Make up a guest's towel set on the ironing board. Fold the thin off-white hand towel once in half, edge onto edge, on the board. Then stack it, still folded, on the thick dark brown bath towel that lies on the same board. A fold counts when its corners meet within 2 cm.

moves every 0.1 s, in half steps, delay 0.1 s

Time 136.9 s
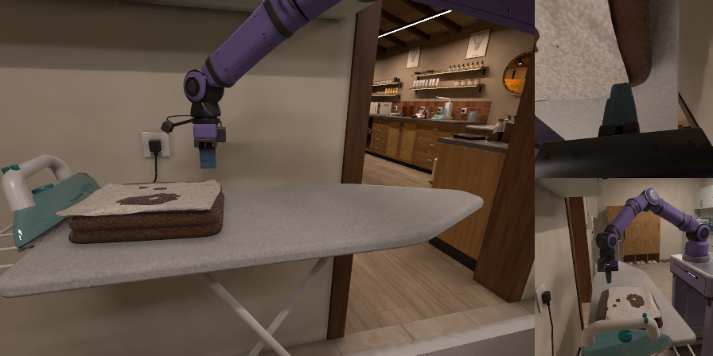C516 R463542420500600500487500599000e542444371

R501498488500506500500
R503498475500512500500
R506498462500520500500
R506502452500526500500
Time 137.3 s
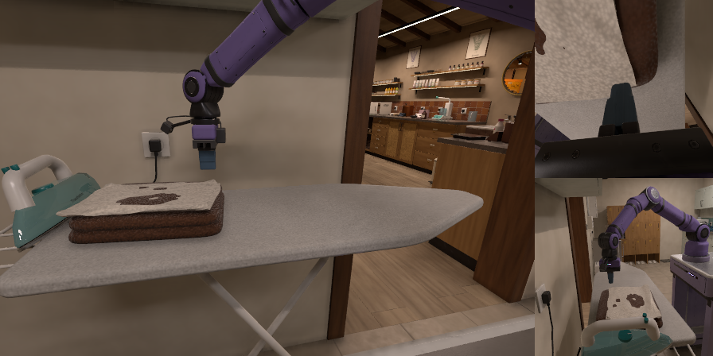C516 R463542415500600500496500600000e541440369

R504504444500530500500
R503502438500532500500
R502502440500532500500
R505504446500532500500
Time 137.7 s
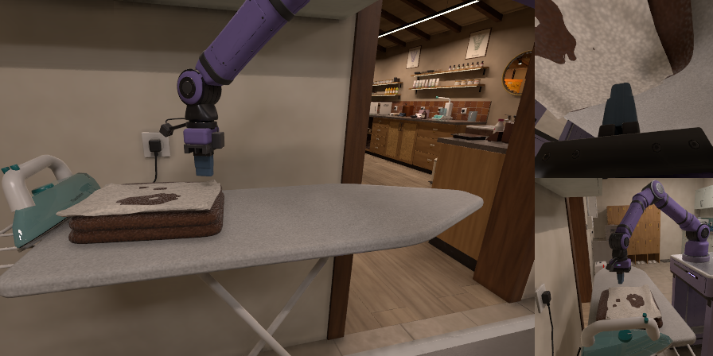C516 R464543403500600500520500598000e539433362

R503508452500528500500
R501516458500526500500e489492487
R502522467500522500500
R503526475500516500500
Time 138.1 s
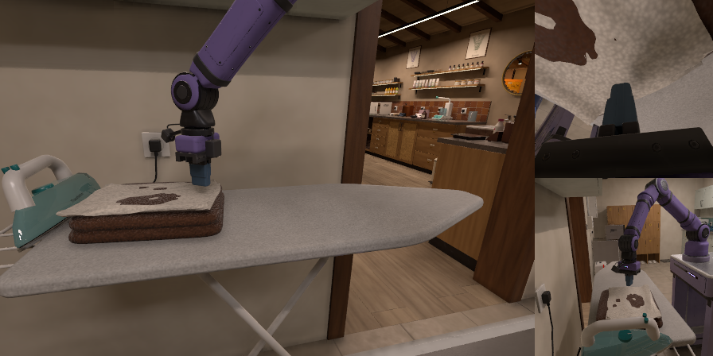C516 R464547394500600500539500592000e537431358

R502522484
R502514491500502500500
R502512497
R502510497
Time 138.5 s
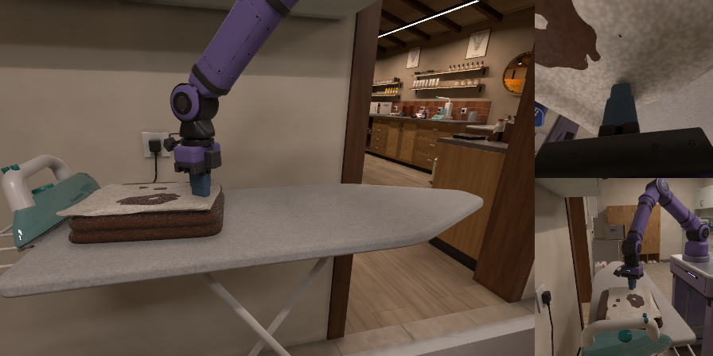C516 R464551392500600500543500591000e535432358

R505506494
R504502488
R503502485
R502502487
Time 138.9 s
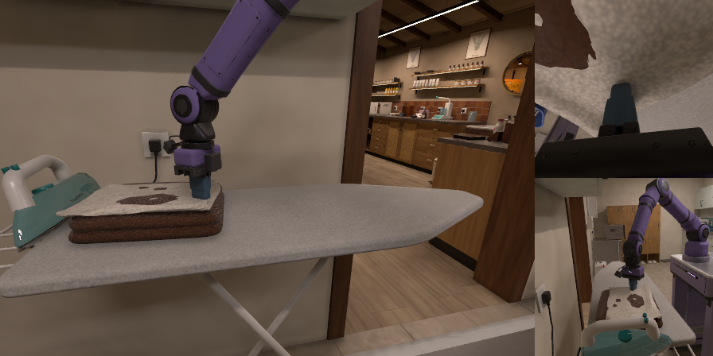C516 R465552390500600501543499590000e535432357

R502494491
R501488496
hold
R501494498
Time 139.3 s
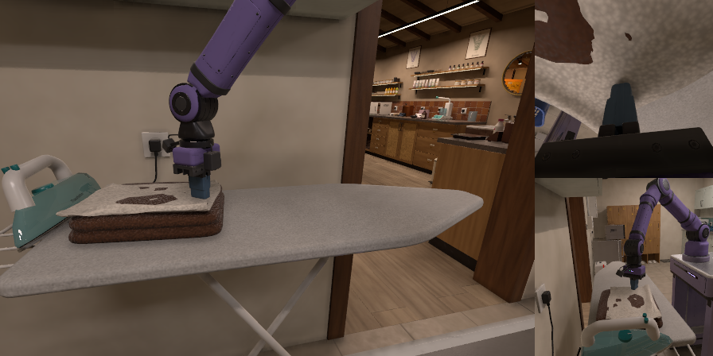C516 R465551389500600500542500591000e535431357

hold
hold
R498480499500504500500
R493460500500508500540
R480446503500512500540
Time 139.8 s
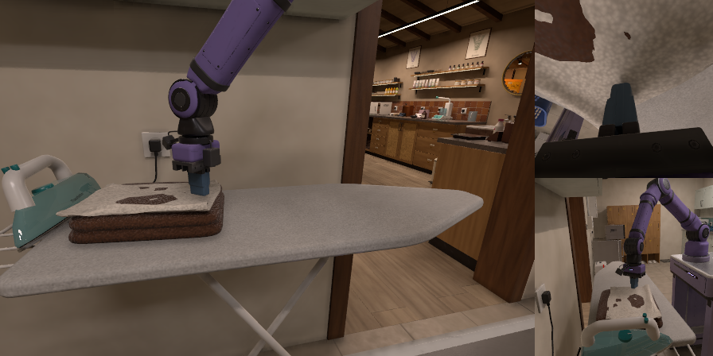C516 R464546389500600500545500589008e536429355

R468444506500516500540
R456452510500524500540
R446462513500532500540
R439466515500536500525
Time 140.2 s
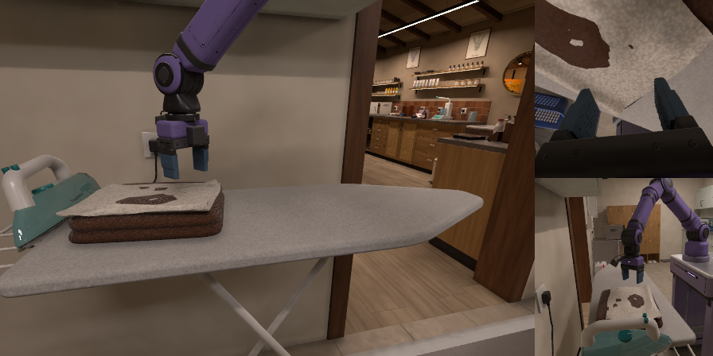C516 R454536392500600500561500579088e532429352

R433466513500536500500
R432470512502536501500
R429470512502538501500
R429474512500538500500
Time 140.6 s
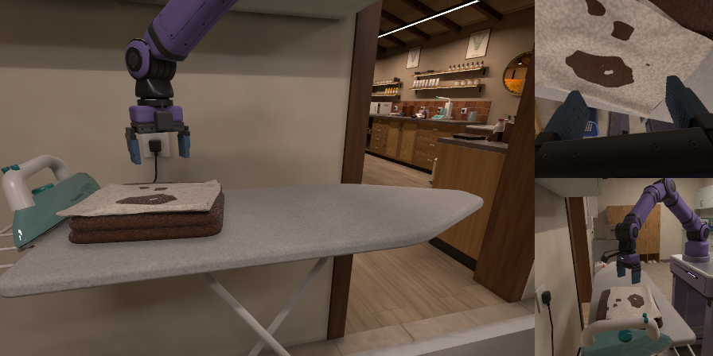C516 R439529395500600500581500559094e522436349

R430480511500536503500
R433486510503534510500
R437488508504530515500
R438490509505528521500
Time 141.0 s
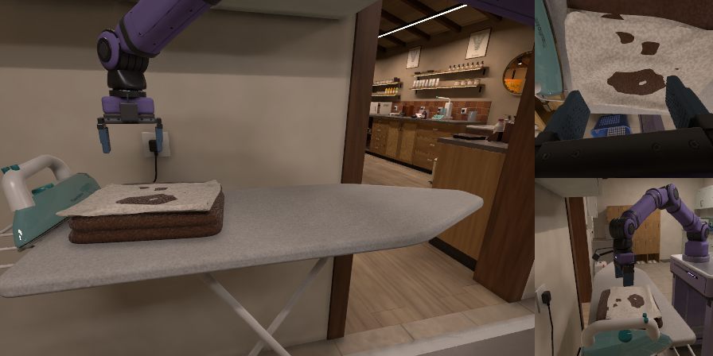C516 R424526398495600501593505536094e513446348

R440490508505528524500
R441490509507528525500
R441492509507526525500
R441496509505526526500
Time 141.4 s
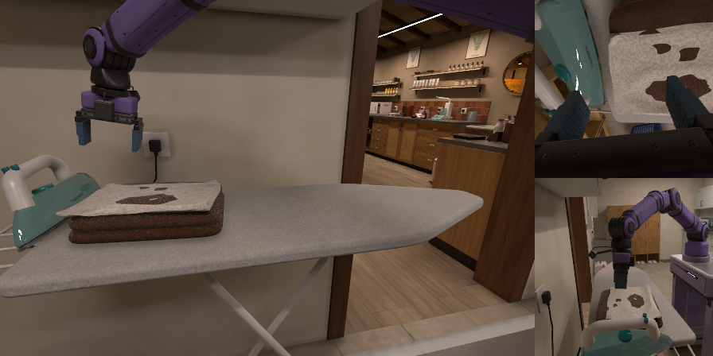C516 R410525400478597508597520516094e508450346

R440496511505528526500
R441498509507528525500
R442500507507526525500
R450496508507524525500
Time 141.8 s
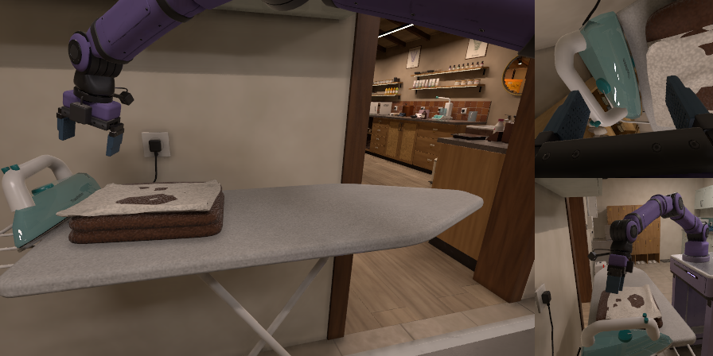C516 R395525403462590520591540495094e503457343

R455494507506522522500
R466494505505516516500
R479498502503510510500
R492496501501506506500
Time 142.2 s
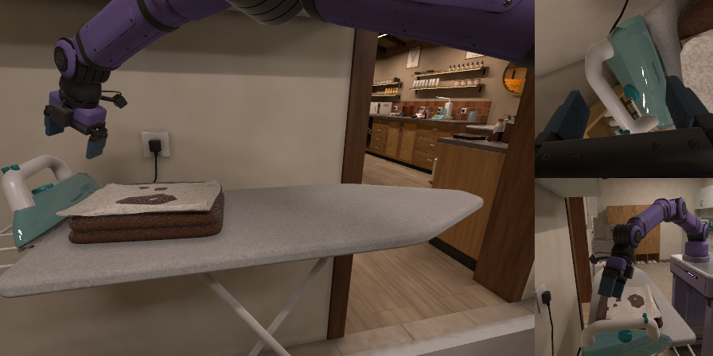C516 R388525404456586526586549486094e500462340

hold
hold
R501498498
hold
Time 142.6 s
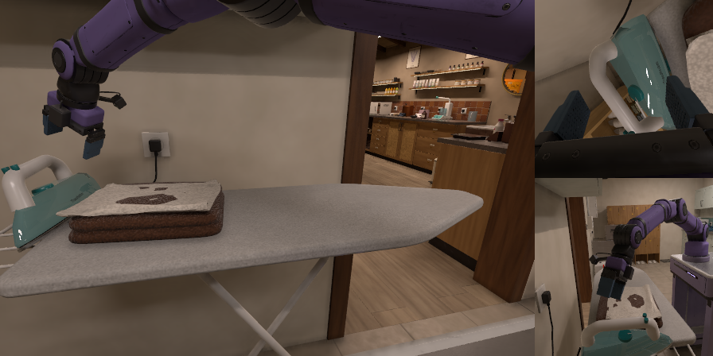C516 R388524404455585527585550485094e499462340

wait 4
R504496501
hold
hold
hold
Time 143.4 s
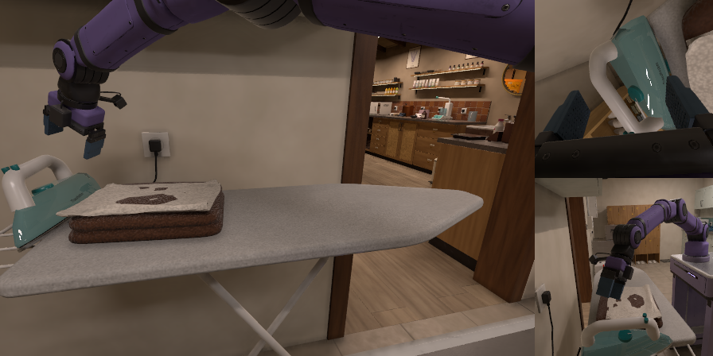C516 R388525404455585527585550485094e500462340

R513504499498502496460
R523514499494506491460
R534524500489510487460
R543532499485512484460
R548536498481514481460
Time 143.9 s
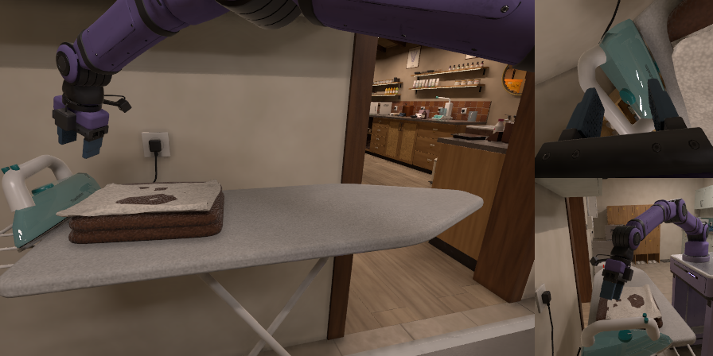C516 R393529405463590524588542478037e500462341

R548538498481516479473
R546536499483514480500
R540536497484514481500
R532540496488512486500
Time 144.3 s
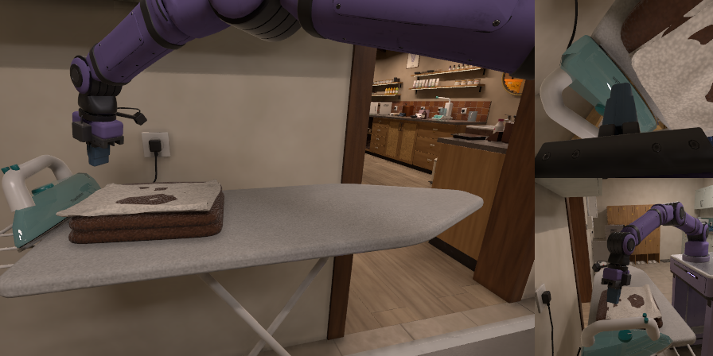C516 R403538405479597514590525463000e500467344

R528550499492508491500
R523542499495506494500
R516534499498504496500
R507522500498502499500
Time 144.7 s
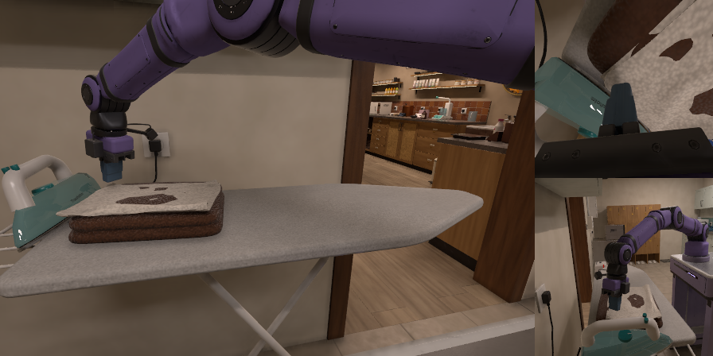C516 R408548405487599509589516456000e500471345

R504516501
R503510502
R502508504502500501500
R502504507503500502500
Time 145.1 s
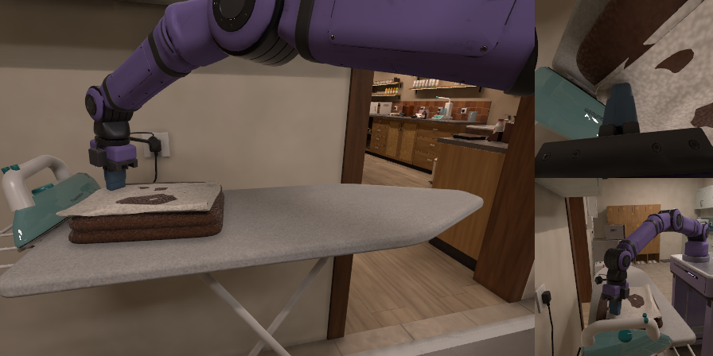C516 R409551405487599509588516456000e500473346

R503504510503500502500
R502504511502500504500
R502504511502500504500
R502496507
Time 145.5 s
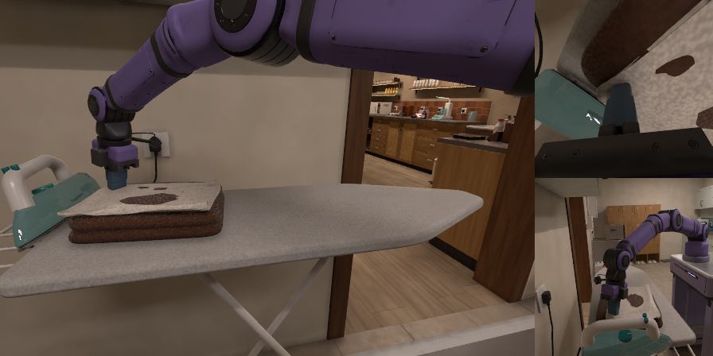C516 R409551407484598510588519456000e500473347

R502490504
R502490501
hold
R501494498502500501500
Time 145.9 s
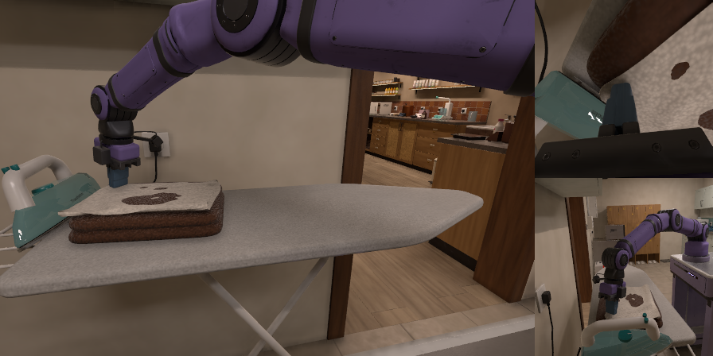C516 R409551408484598511588519456000e500473347

R501496498
hold
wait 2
R501496498
R500496497
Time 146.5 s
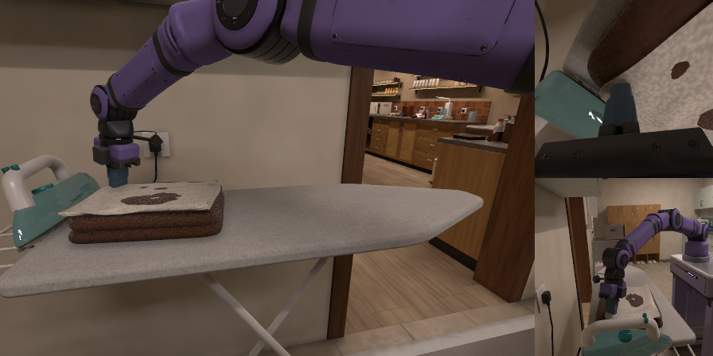C516 R409550408484598511588520456000e500472347

hold
hold
hold
R502480497
R504464495
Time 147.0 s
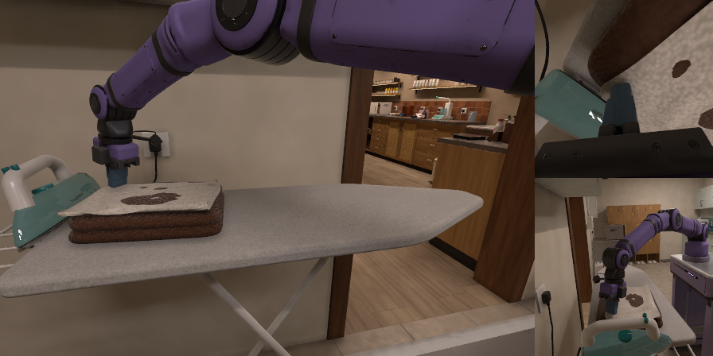C516 R408549408484598511588520456000e500472347

R503448492
R506440492500500497540
R510432483498498493540
R514430471494496491540
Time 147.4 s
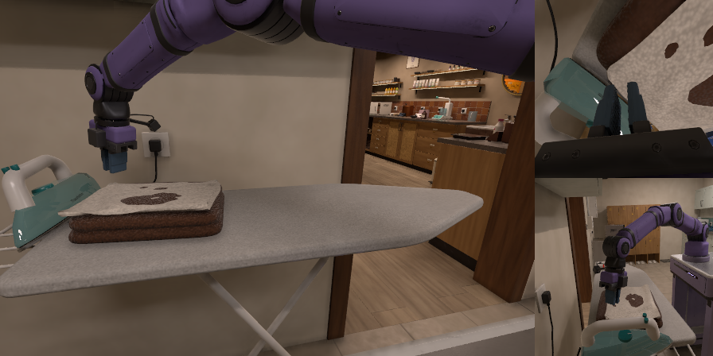C516 R409537406486598510588517456034e502464345

R518424459491492488540e512456491
R522420449491490486540
R521428451491492486521
R519442454492494487500
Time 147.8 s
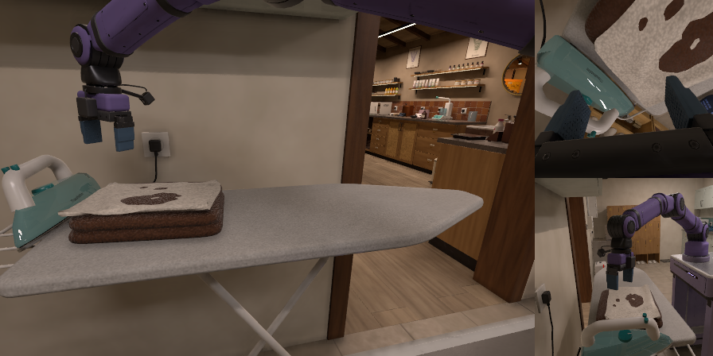C516 R413521396495600503592506461094e504453341

R516458467494496491500
R509470477498496493500
R504484488498498496500
hold
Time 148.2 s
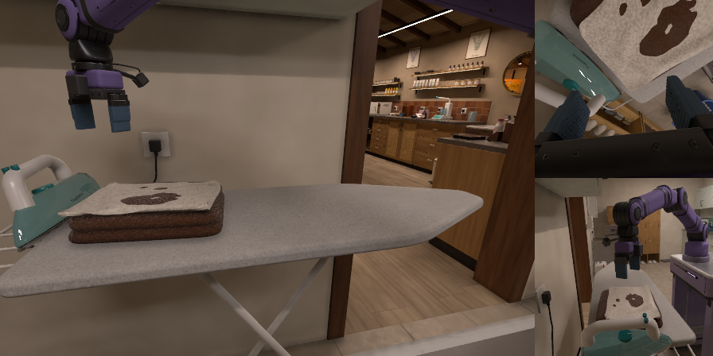C516 R415514391500600500593500464094e504449339

hold
R503496500
hold
hold
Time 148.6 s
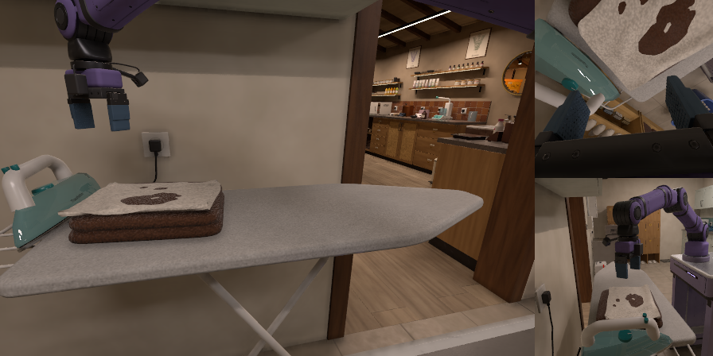C516 R415514391500600500593500464094e504449339

hold
hold
hold
hold
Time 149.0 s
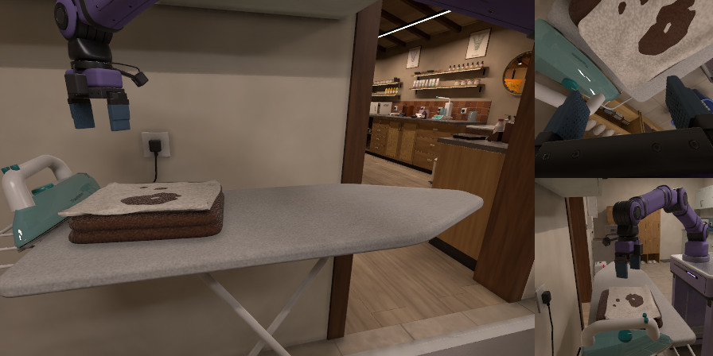C516 R415514391500600500593500464094e504449339

done
